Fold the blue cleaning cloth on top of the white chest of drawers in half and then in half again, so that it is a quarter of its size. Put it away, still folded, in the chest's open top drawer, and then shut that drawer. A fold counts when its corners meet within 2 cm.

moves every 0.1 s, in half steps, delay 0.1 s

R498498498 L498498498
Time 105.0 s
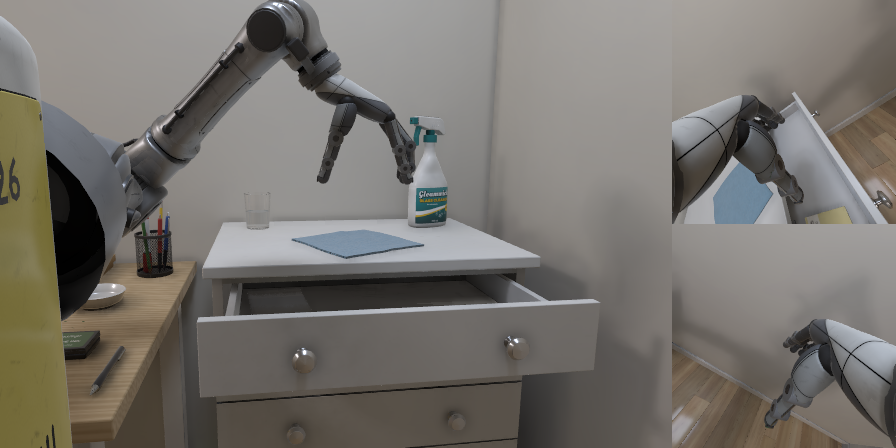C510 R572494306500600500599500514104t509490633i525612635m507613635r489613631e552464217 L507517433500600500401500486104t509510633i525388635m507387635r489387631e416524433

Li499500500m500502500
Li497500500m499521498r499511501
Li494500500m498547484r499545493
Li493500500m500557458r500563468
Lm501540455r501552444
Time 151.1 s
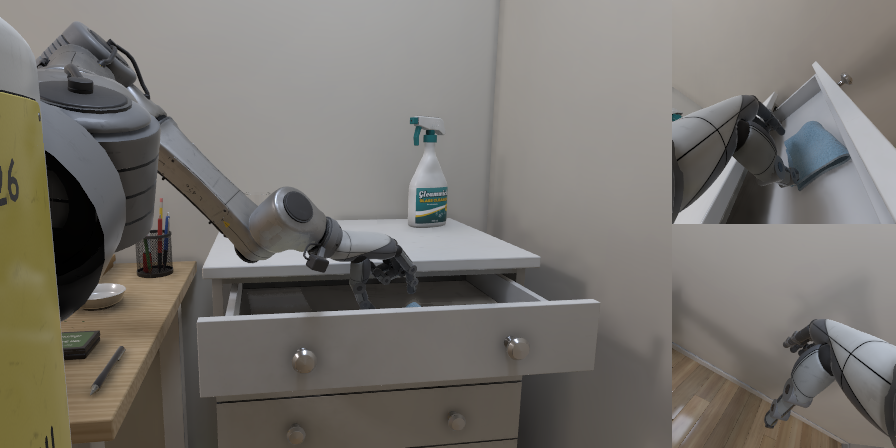C510 R572494305500600500599500514104t509490633i525612635m507613635r489613631e551464217 L518569447532590530414541469039t512487634i516411636m506453580r489456571e411481425

L496528499e534494512
L505518505e530500511
L511504508
L513498508
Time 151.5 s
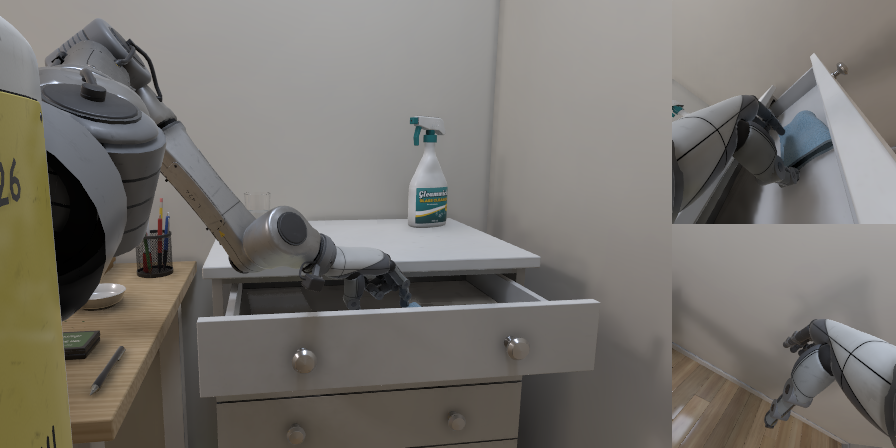C510 R572494306500600500599500514104t509490633i525612635m507613635r489613631e552464217 L518575448532590530414541468039t512487634i516411636m506453580r489456571e416481427

L511498506
L511498506
L509496508
L505496505
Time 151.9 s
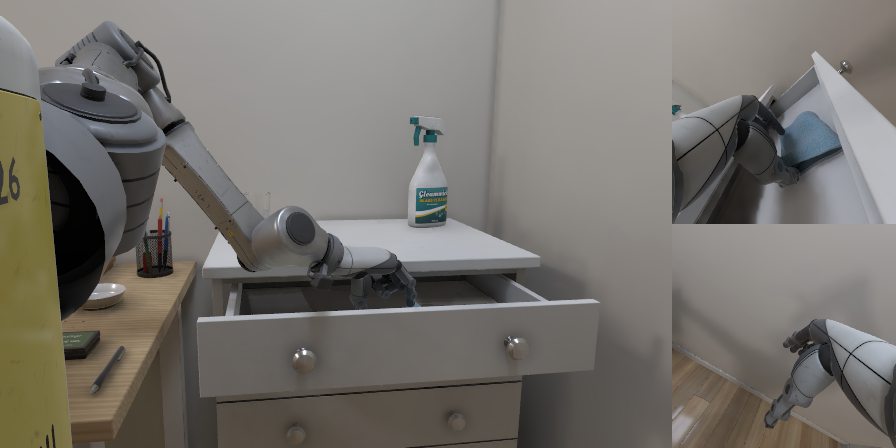C510 R572494306500600500599500514104t509490633i525612635m507613635r489613631e551464217 L520575450532590530414541468039t512487634i516411636m506453580r489456571e419481428

hold
hold
hold
L488496490502500500500
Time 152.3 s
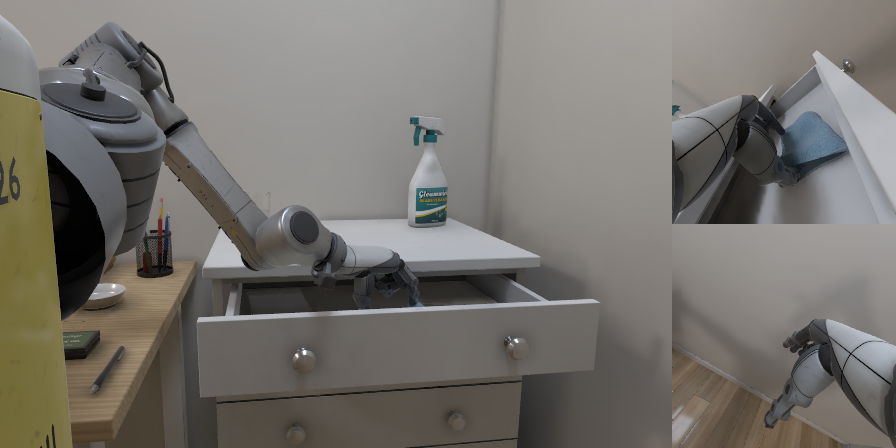C510 R572494306500600500599500514104t509490633i525612635m507613635r489613631e551464217 L521575450532590530414541468039t512487634i516411636m506453580r489456571e419481428

L476490484
L477474482
L489458484500500502500
L508444487493498507500
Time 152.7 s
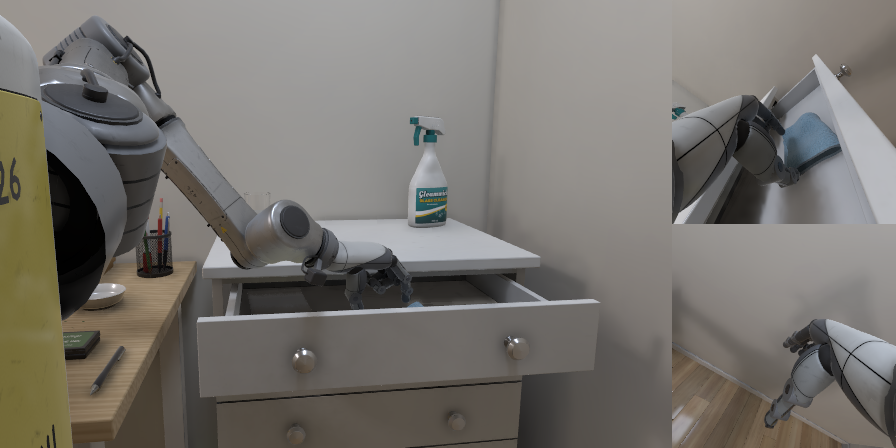C510 R572494306500600500599500514104t509490633i525612635m507613635r489613631e552464217 L517571448531590531414541468039t512487634i516411636m506453580r489456571e415480426

L527434486486494512500
L539434485481492517500
L544440483478492519500
L537454484481494517500
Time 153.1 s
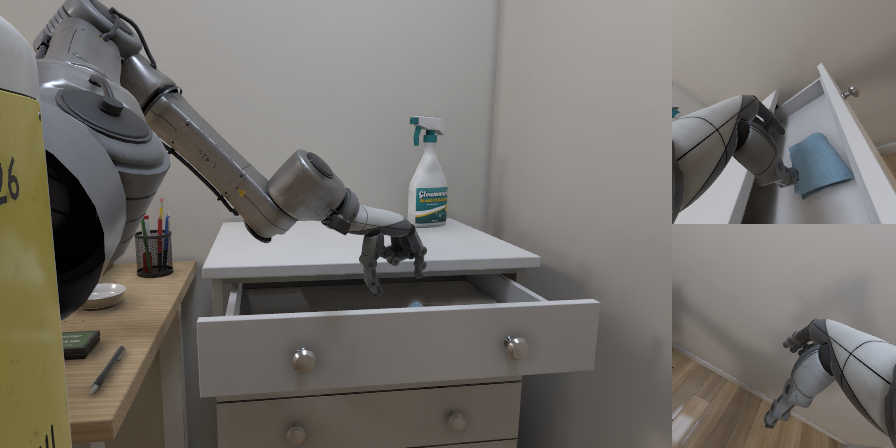C510 R572494305500600500599500514104t509490633i525612635m507613635r489613631e552464217 L525557444519596519412525460039t512487634i516411636m506453580r489456571e416471423

L527468486488496512500
L512482492495498505500
L503490496498498502500
hold
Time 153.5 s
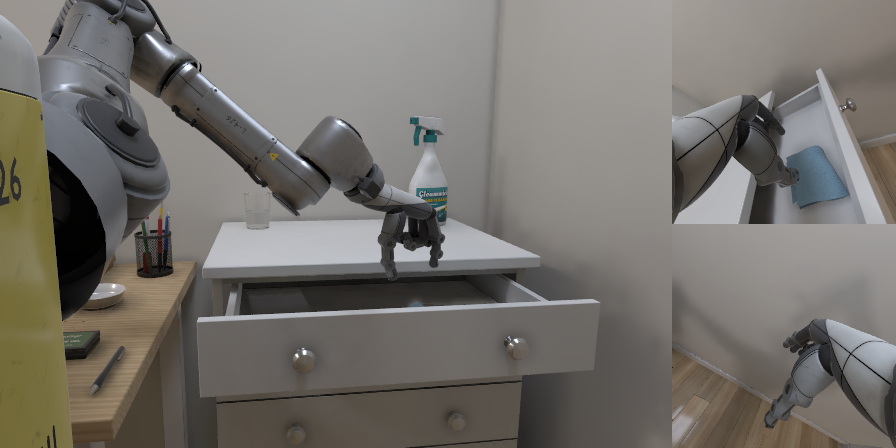C510 R572494306500600500599500514104t509490633i525612635m507613635r489613631e551464217 L528553442513598512412517457039t512487634i516411636m506453580r489456571e419467422

hold
L511494482500492498500
L525488464498482500500
L540482444496472499500
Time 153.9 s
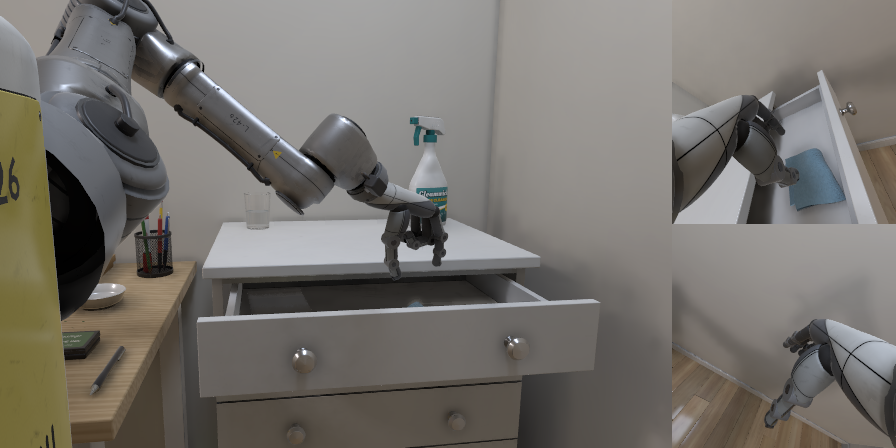C510 R572494306500600500599500514104t509490633i525612635m507613635r489613631e551464217 L530552440513598513414517453039t512487634i516411636m506453580r489456571e420468423

L549478429494462499500
L551480418496454497500
L546488411501448496500
L532498410507446493500
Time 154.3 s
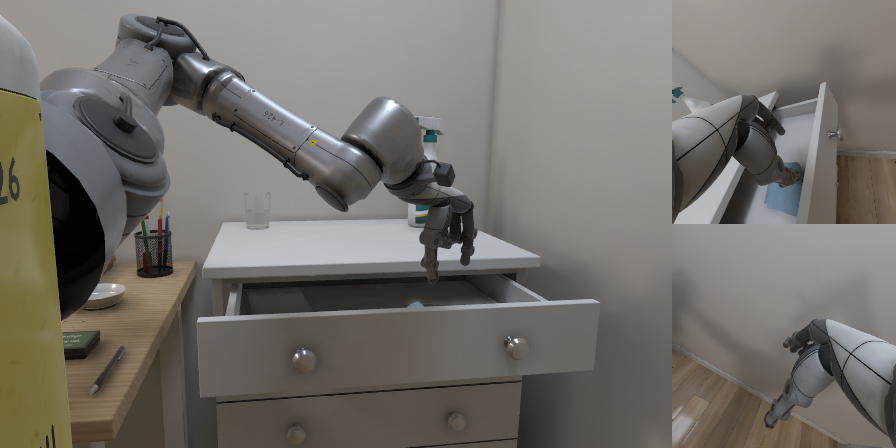C510 R572494306500600500599500514104t509490633i525612635m507613635r489613631e551464217 L541549423511599513435517426039t512487634i516411636m506453580r489456571e439482433

L521506416514448492500e656608525
L511512437513458494500
L505516458511470498500
L502520468508476499500e578542493
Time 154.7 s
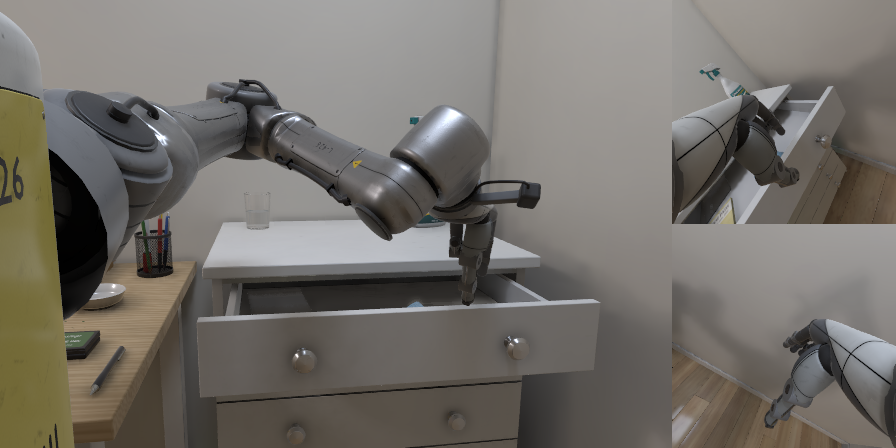C510 R572494306500600500599500514104t509490633i525612635m507613635r489613631e551464217 L544551411510597522460525412039t512487634i516411636m506453580r489456571e460497436

L504520468507478497500e576508485
L505526470509478497500e579468477
L503554480511476498500e584460470
L502584490511474498500e589480465
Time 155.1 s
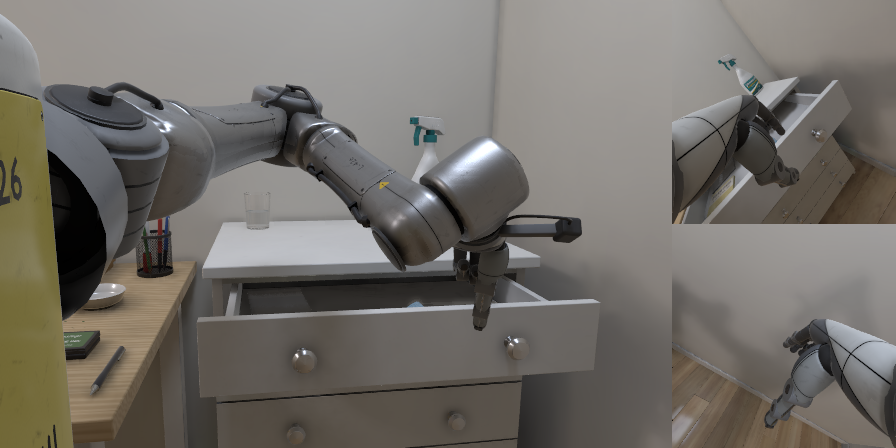C510 R572494305500600500599500514104t509490633i525612635m507613635r489613631e551464217 L545557405508595530476531408039t512487634i516411636m506453580r489456571e476499433

L500594498508476499500e584508464
L498588502508480499500e568526471
L498568502506486499500e549532478
L498544500504490501500e531524487
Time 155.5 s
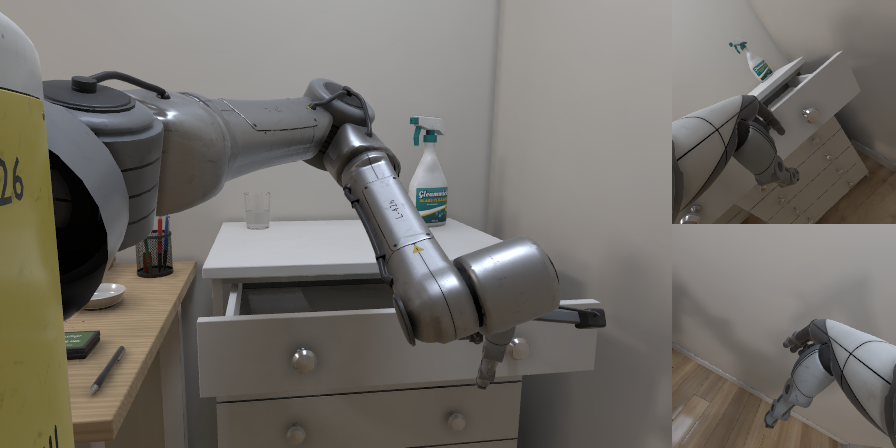C510 R572494306500600500599500514104t509490633i525612635m507613635r489613631e551464217 L545578406504593537492538408039t512487634i516411636m506453580r489456571e495500425

L498520498e518512491
L496506497500498500500
hold
hold
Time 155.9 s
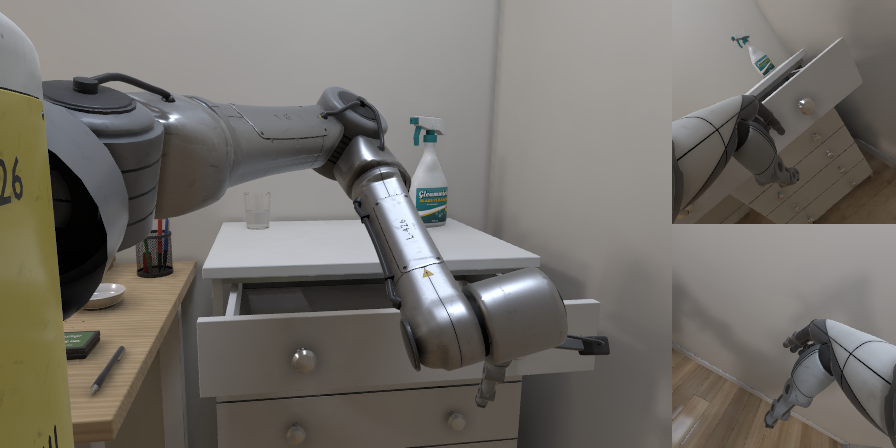C510 R572494305500600500599500514104t509490633i525612635m507613635r489613631e551464217 L545581406502592538495538408039t512487634i516411636m506453580r489456571e497502424

L498496512
L496496526498502500500
L492496533
L492496535
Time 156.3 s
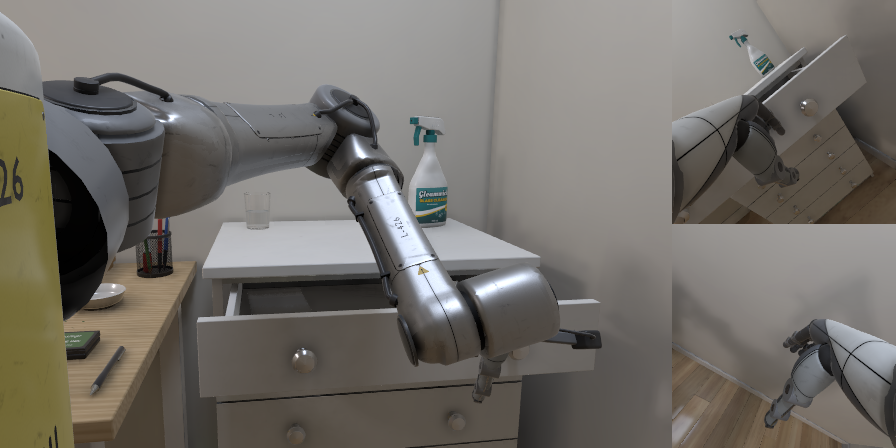C510 R572494306500600500599500514104t509490633i525612635m507613635r489613631e551464217 L544581410503593537494537407039t512487634i516411636m506453580r489456571e493501427

L493496541
L491498551
L489500563i499493500e459484515
L488498571i499492500
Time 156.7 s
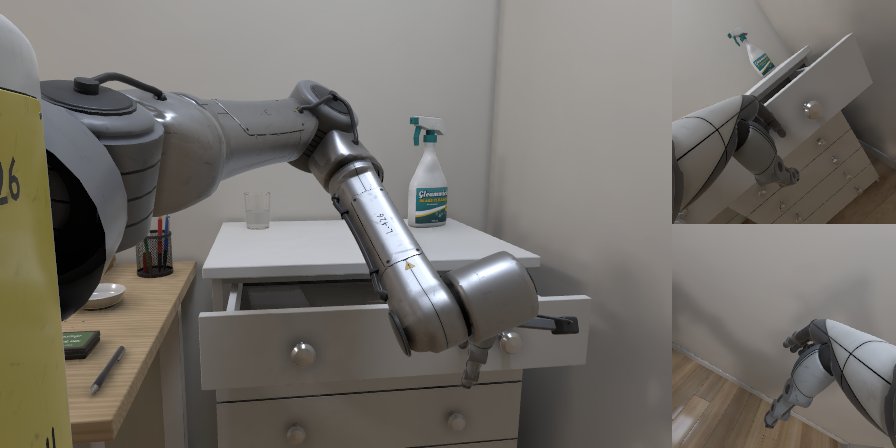C510 R572494305500600500599500514104t509490633i525612635m507613635r489613631e551464217 L543580420503593537494538408036t512487634i517416636m506453580r489456571e485498430

L487498573
L487498573i499491499
L488498571
L488496571i499491499
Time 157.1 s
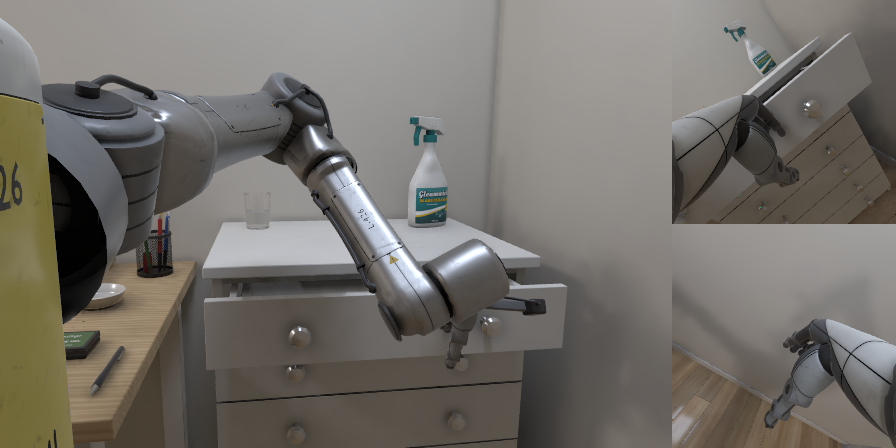C510 R572494306500600500599500514104t509490633i525612635m507613635r489613631e551464217 L541581436503593537493537407038t512487634i516414635m506453580r489456571e474496433

L488496571e466486506
L487496573
L488496567i500492500
L490496559
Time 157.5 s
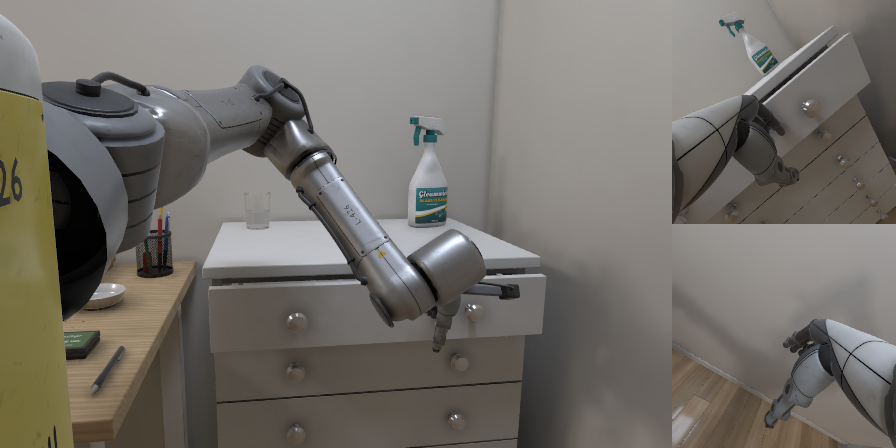C510 R572494305500600500599500514104t509490633i525612635m507613635r489613631e551464217 L539581449502593537493537407039t512487634i516412635m506453580r489456571e469494434

L492494545
L494494533
L497496518
Li499496500
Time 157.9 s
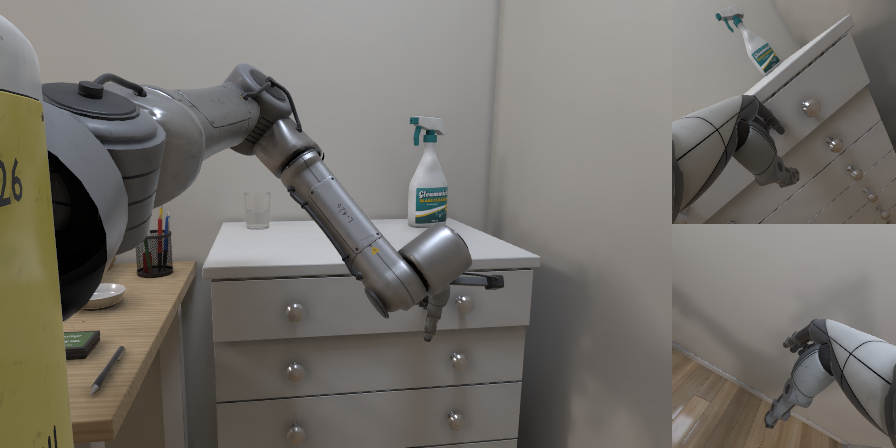C510 R572494306500600500599500514104t509490633i525612635m507613635r489613631e551464217 L537580458503593537494537407041t512487634i516407635m506453580r489456571e464493435

Li500503500
Li500506500
hold
Li500503500
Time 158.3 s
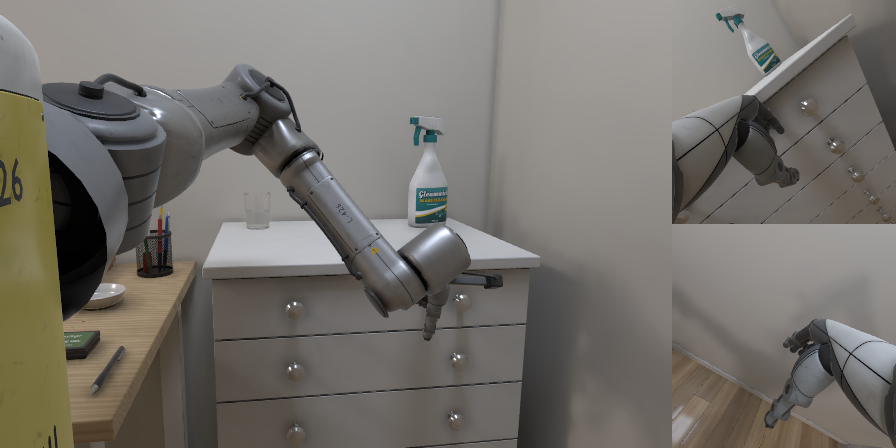C510 R572494306500600500599500514104t509490633i525612635m507613635r489613631e551464217 L537581458503593537494537407040t512487634i516410635m506453580r489456571e463493435

hold
hold
L501498496
hold
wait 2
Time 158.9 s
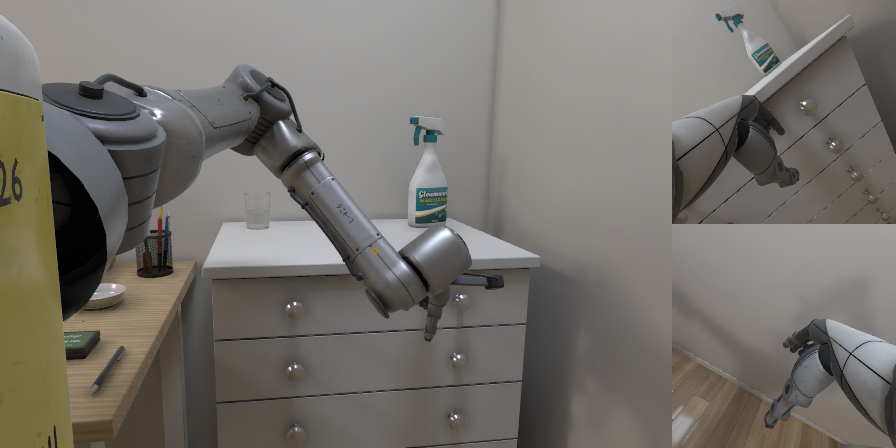C510 R572494305500600500599500514104t509490633i525612635m507613635r489613631e551464217 L538581458503593537494537407039t512487634i516411635m506453580r489456571e464493435

L498496502
L497496506
L497498508
L497498508
L496496510
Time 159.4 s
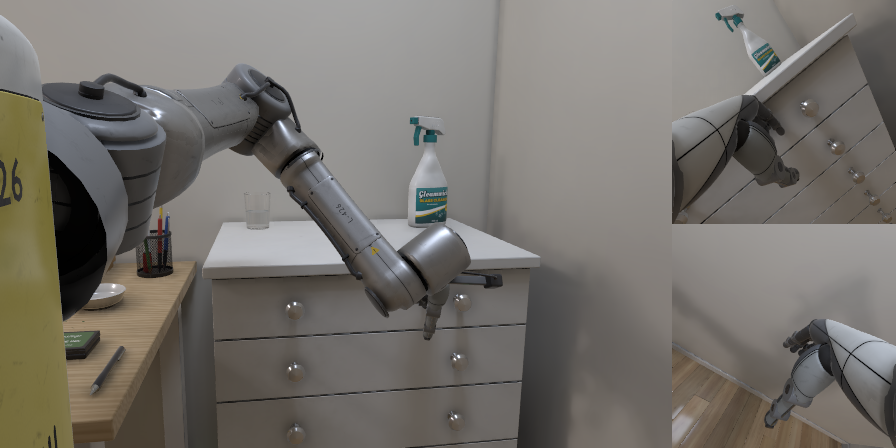C510 R572494306500600500599500514104t509490633i525612635m507613635r489613631e551464217 L538581459503593537494537407039t512487634i516411635m506453580r489456571e463493435

L496496510
L497498508
L496498510
L496498511
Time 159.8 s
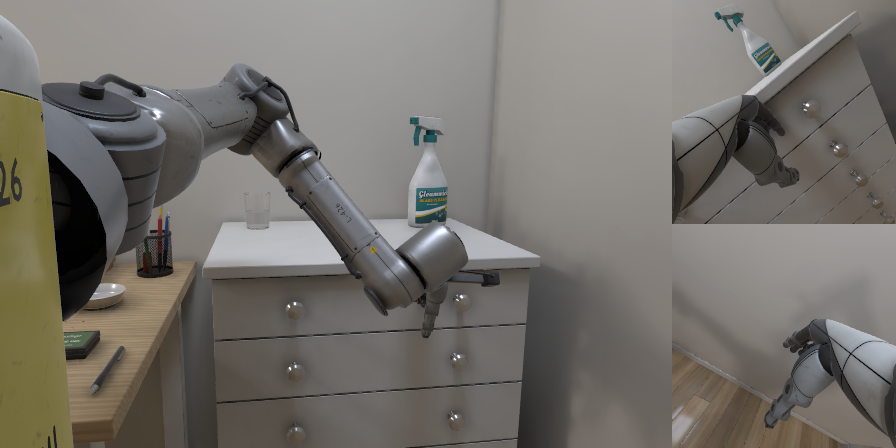C510 R572494305500600500599500514104t509490633i525612635m507613635r489613631e551464217 L537580461503593537494537407038t512487634i516414635m506453580r489456571e462493435

L496500513i500495500
L498498500500500500500i500492500
L498500498i500490500
Li499490500
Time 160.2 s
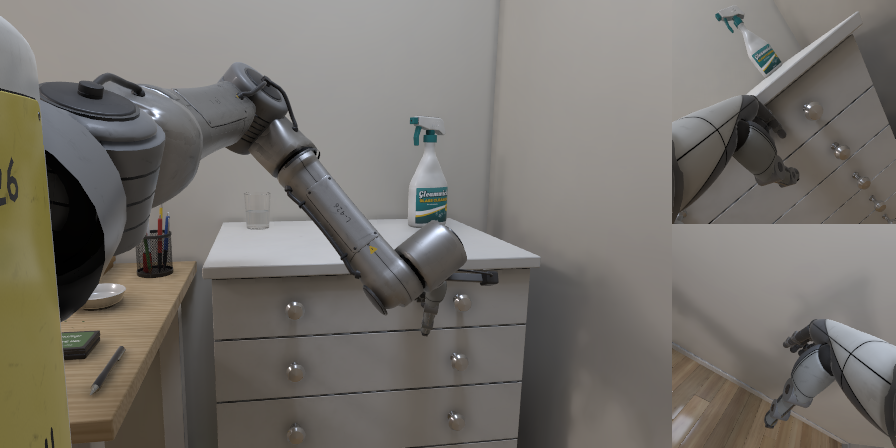C510 R572494305500600500599500514104t509490633i525612635m507613635r489613631e551464217 L537580461503592538493538408037t512487634i517416635m506453580r489456571e462493435

Li500490500
L498498502i499489500
Li499489500
L498498502i499488500
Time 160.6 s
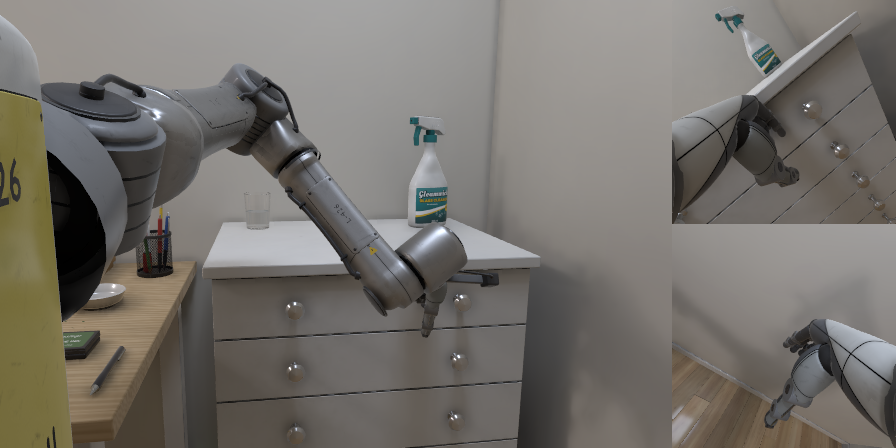C510 R572494305500600500599500514104t509490633i525612635m507613635r489613631e551464217 L537580461503592538493538408037t512487634i516415636m506453580r489456571e462493435

L497498491498498502500i500488499
L500494476i500488499
L506488454
L509480437500498500500i500499500
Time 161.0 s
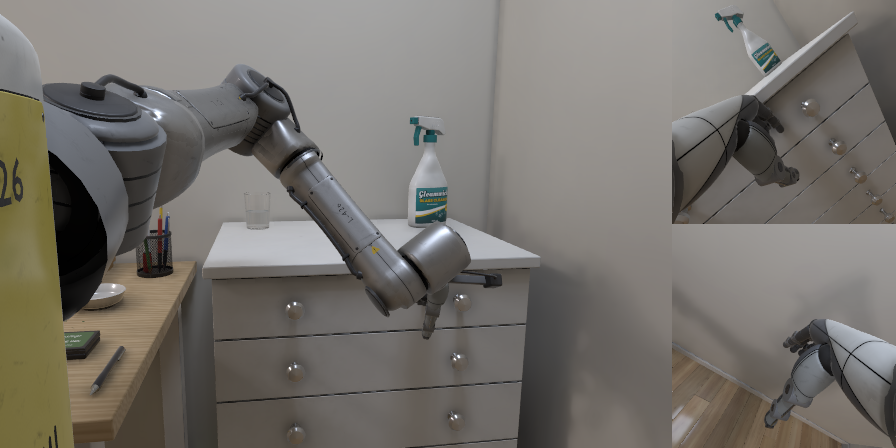C510 R572494306500600500599500514104t509490633i525612635m507613635r489613631e551464217 L538580457502593537494537407043t512487634i516403635m506453580r489456571e464493435

L509472428i500507501
L507464428i500508501
L508460432i500506500
L507460438e526488492
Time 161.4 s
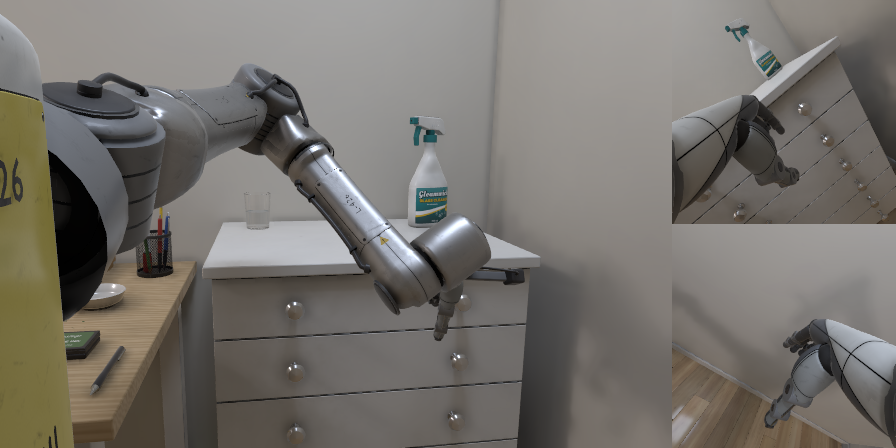C510 R572494305500600500599500514104t509490633i525612635m507613635r489613631e551464217 L540573442502593537494537407040t512487634i516410636m506453580r489456571e468493434

L505468448e526488492
L505476462
L502486478
L500492490
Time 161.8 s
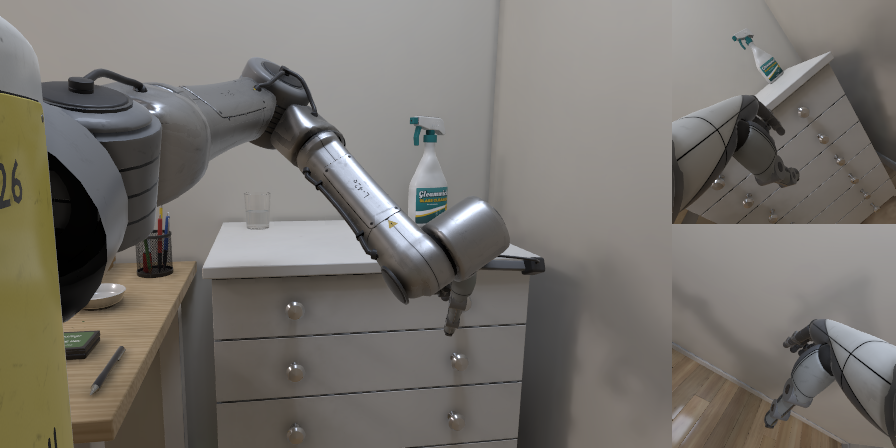C510 R572494305500600500599500514104t509490633i525612635m507613635r489613631e551464217 L541568434502593537494537407039t512487634i516411635m506453580r489456571e471491433

hold
hold
hold
hold
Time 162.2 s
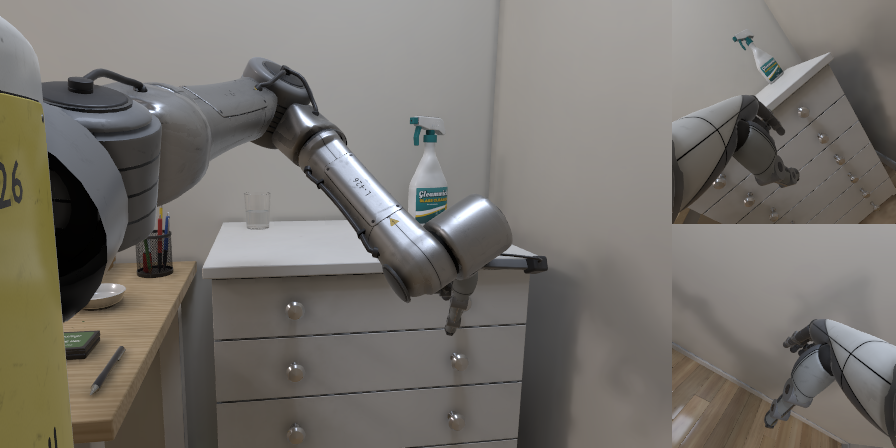C510 R572494306500600500599500514104t509490633i525612635m507613635r489613631e551464217 L541568434502593537494537407039t512487634i516411635m506453580r489456571e471491433

hold
hold
hold
hold
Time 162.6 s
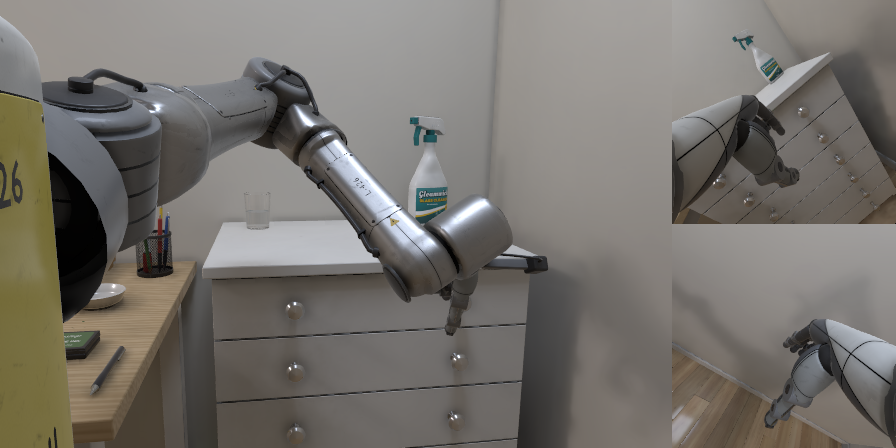C510 R572494306500600500599500514104t509490633i525612635m507613635r489613631e551464217 L541568434502593537494537407039t512487634i516411635m506453580r489456571e471491433

done
